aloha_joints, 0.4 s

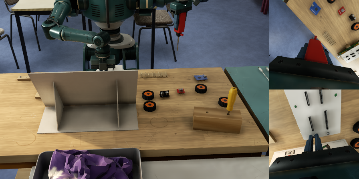R joints 80 10 -82 71 -101 93 59, 520 -10 85, 0 0 -100, -2 100 0, 8. L joints 42 96 -13 128 -67 110 75, 275 376 264, 0 0 -100, 58 -81 0, 42. Torso joints 404. Base. Camera 1806 93 844, -84 3 -54, 3 100 0
[0.733, 1.669, -0.220, 2.228, -1.176, 1.924, 1.306, 0.38, 1.402, 0.168, -1.423, 1.242, -1.770, 1.628, 1.033, 0.07, 0.404, 0.000, 0.000, 0.000]

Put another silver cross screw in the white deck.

[0.732, 1.664, -0.215, 2.226, -1.177, 1.930, 1.308, 0.29, 1.392, 0.167, -1.429, 1.240, -1.776, 1.618, 1.033, 0.05, 0.404, 0.000, 0.000, 0.000]
